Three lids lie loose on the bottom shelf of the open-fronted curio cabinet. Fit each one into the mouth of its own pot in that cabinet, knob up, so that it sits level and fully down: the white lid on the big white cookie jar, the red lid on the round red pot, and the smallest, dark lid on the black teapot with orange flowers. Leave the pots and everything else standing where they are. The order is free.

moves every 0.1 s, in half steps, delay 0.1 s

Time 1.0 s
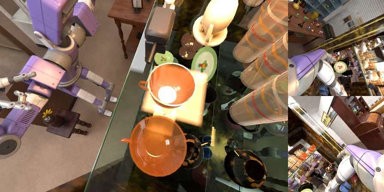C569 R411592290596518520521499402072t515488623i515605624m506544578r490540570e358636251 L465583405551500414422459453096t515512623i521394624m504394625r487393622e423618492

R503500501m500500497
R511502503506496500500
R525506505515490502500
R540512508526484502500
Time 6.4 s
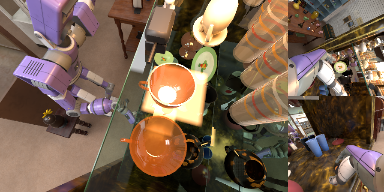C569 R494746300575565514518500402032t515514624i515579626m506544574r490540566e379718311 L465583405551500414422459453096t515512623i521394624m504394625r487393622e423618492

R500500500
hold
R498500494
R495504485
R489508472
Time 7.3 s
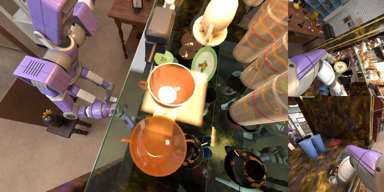C569 R492749290575565514518500402033t515514624i515580626m506544575r490540567e376717306 L465583405551500414422459453096t515512623i521394624m504394625r487393622e423618492

R512526490e514500498
R513522500e515502502
R509516501
R505510503
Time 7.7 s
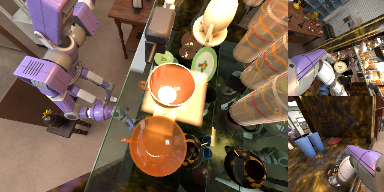C569 R494754288575565514518500402033t515514624i515580626m506544575r490540567e378717305 L465583405551500414422459453096t515512623i521394624m504394625r487393622e423618492

R503504501
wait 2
Rt500505500i500495500
hold
Rt500505500i500495500
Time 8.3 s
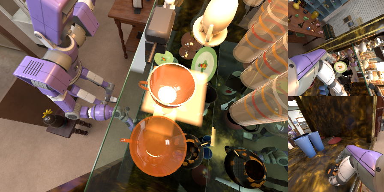C569 R494755288575565514518500402031t515515624i515579626m506544575r490540567e379717306 L465583405551500414422459453096t515512623i521394624m504394625r487393622e423618492

Rt500504500i500494500
Rt500504500
Rt500504500i500494500
Rt500504500i500494500
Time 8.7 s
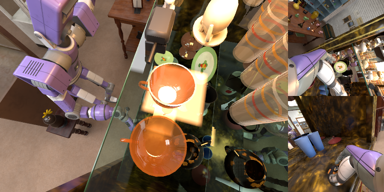C569 R494755288575565514518500402022t515521625i515572626m506544575r490540567e379717306 L465583405551500414422459453096t515512623i521394624m504394625r487393622e423618492

Rt500504500i500494500
Rt500505500i500494500
Rt499505500i500494500
Rt499505500i500494500
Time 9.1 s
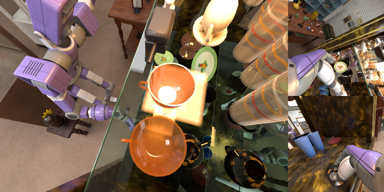C569 R494755288575565514518500402014t516525625i516565626m506544575r490540567e379717306 L465583405551500414422459453096t515512623i521394624m504394625r487393622e423618492

Rt500505500i501493500
Rt500502499i500496499r500500499
Rt501507498i501492497m500500498r500500498
Rt501508498m500500497r500500497
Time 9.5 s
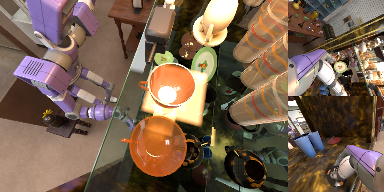C569 R494755288575565514518500402009t515528625i516561627m506544575r490540566e379717306 L465583405551500414422459453096t515512623i521394624m504394625r487393622e423618492

Rt501510498i501492498m500500497r500500497
Rm500500497r500500497
Rm500500497r500500497
Ri501491497m500500497r500500497
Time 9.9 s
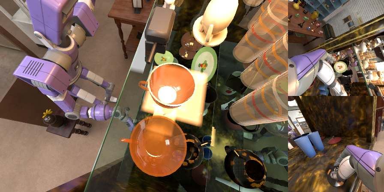C569 R494755288575565514518500402008t515529625i515560626m506544571r490540563e379717306 L465583405551500414422459453096t515512623i521394624m504394625r487393622e423618492

hold
Rm500500497r500501498
hold
R500496500
R500490500m500500497r500501498
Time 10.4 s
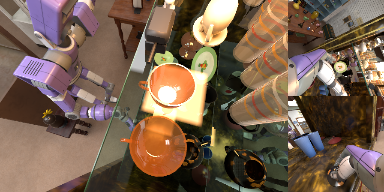C569 R494755288575565514518500402008t515529625i515560626m506544567r490541559e379717306 L465583405551500414422459453096t515512623i521394624m504394625r487393622e423618492

R498480501500498500500
R496466501500494500500
R493450504500488500500
R488434508500482500500e478478444
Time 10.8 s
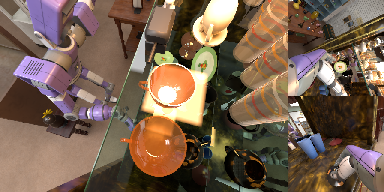C569 R494749289575565516521500402008t515529625i515560626m506545564r490542557e378717304 L465583405551500414422459453096t515512623i521394624m504394625r487393622e423618492

R482424510500474500500e475468426
R479418513500468500500e472456415
R478414517500464500500e476446409
R476412518500462500500e479436406
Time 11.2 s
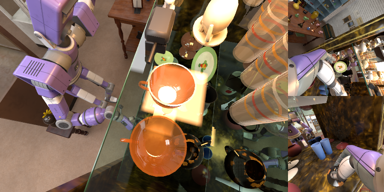C569 R489732292570565530540500408008t515529625i515560626m506545564r490542557e372710290 L465583405551500414422459453096t515512623i521394624m504394625r487393622e423618492

R474412518502462499500e484426409
R476410518502464499500e489416411
R476406518500464500500
R476402518500462500500
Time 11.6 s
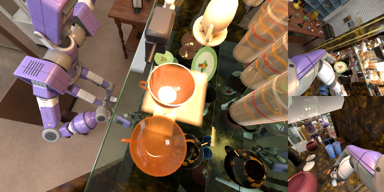C569 R484713297559565548564500423008t515529625i515560626m506545564r490542557e369695270 L465583405551500414422459453096t515512623i521394624m504394625r487393622e423618492

R476398518502464499500
R478396515502468499500
R479392513500472500500
R484392509500476500500
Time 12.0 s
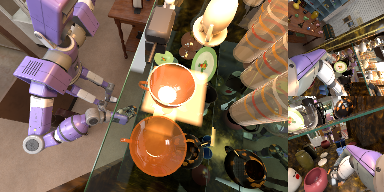C569 R477691301545565562581500441008t515529625i515560626m506545564r490542557e368672255 L465583405551500414422459453096t515512623i521394624m504394625r487393622e423618492

R489390504502482499500
R494388494502490499500
R500392485500498500500
R508394479500506500500
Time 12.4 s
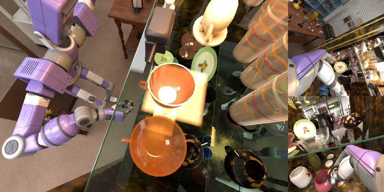C569 R475667301538565566587500450008t515529625i515560626m506545564r490542557e368650250 L465583405551500414422459453096t515512623i521394624m504394625r487393622e423618492

R515402472502512499500
R523406466500518500500
R531414459500524500500
R540418452500530500500
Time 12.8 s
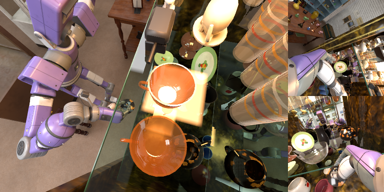C569 R479646294545565561580500441008t515529625i515560626m506545564r490542557e377654249 L465583405551500414422459453096t515512623i521394624m504394625r487393622e423618492

R544426447500534500500
R551432440499536498500
R556442439499536498500
R560452437499536498500
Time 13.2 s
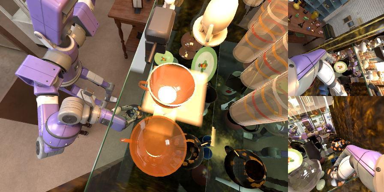C569 R490630281559565548563501422008t515529625i515560626m506545564r490542557e396653251 L465583405551500414422459453096t515512623i521394624m504394625r487393622e422618492

R565460434499536498500
R569466433499536498500
R575474431497536499500
R577484432497536499500
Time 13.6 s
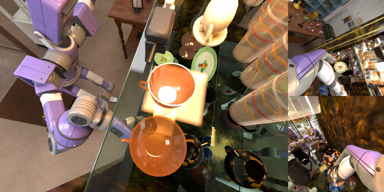C569 R504621266569565532541501409008t515529625i515560626m506545564r490542557e412648255 L465583405551500414422459453096t515512623i521394624m504394625r487393622e422618492

R577494432499532498500e553474530
R578500434499528498500e549472531
R572506440497526499500
R561510452497522499500
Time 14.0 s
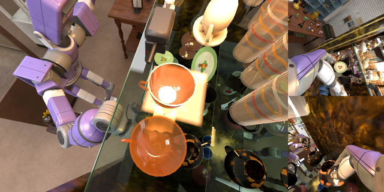C569 R521620251574565516520501402008t515529625i515560626m506545564r490542557e424641262 L465583405551500414422459453096t515512623i521394624m504394625r487393622e422618492

R545508463497516499500
R530506474497510499500
R516506485
hold
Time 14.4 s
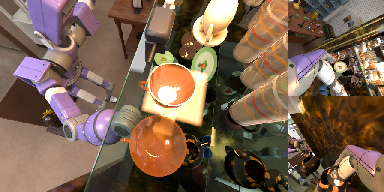C569 R530621244575565508510500401008t515529625i515560626m506545564r490542557e432638268 L465583405551500414422459453096t515512623i521394624m504394625r487393622e423618492

R501502497499502498500
hold
hold
R513502500
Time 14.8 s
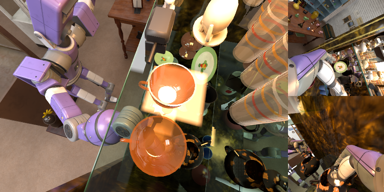C569 R530621244576565507509500400008t515529625i515560626m506545564r490542557e432638268 L465583405551500414422459453096t515512623i521394624m504394625r487393622e423618492

R526506502503500503500
R542508508506500506500
R551510509507500508500
R544514507504500507500
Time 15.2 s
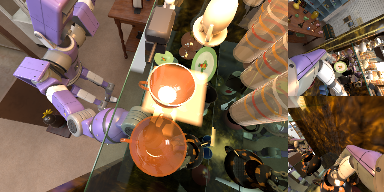C569 R537623245574567510510504401008t515529625i515560626m506545564r490542557e437635273 L465583405551500414422459453096t515512623i521394624m504394625r487393622e423618492

R531516505503500503500
R515516502
R504514501
R500510500500502500500
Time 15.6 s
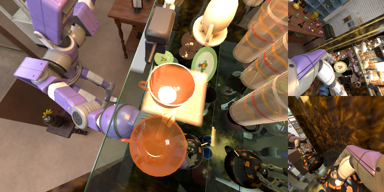C569 R543626246572569511510506401008t515529625i515560626m506545564r490542557e442630280 L465583405551500414422459453096t515512623i521394624m504394625r487393622e423618492

R500506500
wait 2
Rt501507498i501494498
Rt500502500i500498500
Rt500499500i500501500
Rt500499500i500501500
Rt500498500i500502500
Rt500498500i500502500
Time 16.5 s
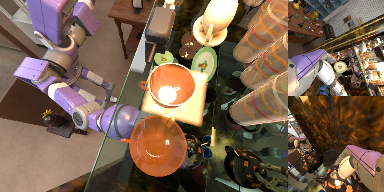C569 R543627246572569511509506401011t515527625i516562626m506544564r490542557e442631280 L465583405551500414422459453096t515512623i521394624m504394625r487393622e423618492

Rt500495500i499507500m500500502r500500501
Rt500490500i499512500m500498504r500499505
Rt500486500i500516500m500498505r500499505
Rt500490499m500498504r500499506
Rt500496499i500506499m500501505r500499504
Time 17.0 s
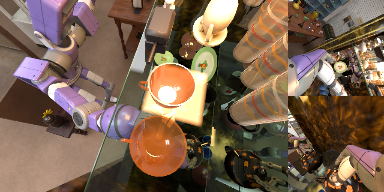C569 R543627246572569511509506401026t515517625i515574626m506543568r490541561e442632280 L465583405551500414422459453096t515512623i521394624m504394625r487393622e423618492

Rm500501505r500499503
hold
Rr500500501
hold
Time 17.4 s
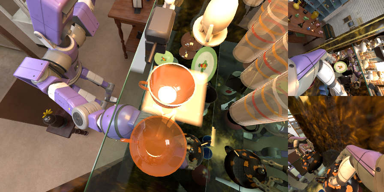C569 R543627246572569511509506401033t515513624i515580625m506543574r490540566e442631280 L465583405551500414422459453096t515512623i521394624m504394625r487393622e423618492

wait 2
R497496499498498501500
R493490498497496499500
R481482500495494497500
R470478503495490497500
R459480515494488495500
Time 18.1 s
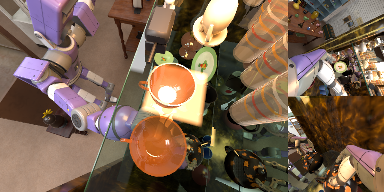C569 R541625246572568511512504401033t515513624i515580625m506543574r490540566e440633278 L465583405551500414422459453096t515512623i521394624m504394625r487393622e423618492

R448484529496484495500e455532449
R441496545498482494500
R437506555501482496500
R435510554501484497500
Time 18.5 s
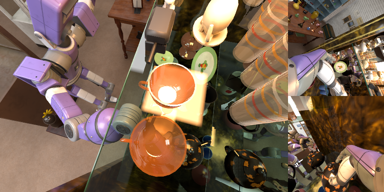C569 R530622252573566517522500403033t515513624i515580625m506543574r490540566e431640267 L465583405551500414422459453096t515512623i521394624m504394625r487393622e423618492

R431508542503488501500
R422504524501492504500e448512466
R413500508500494506500
R406496500500496506500
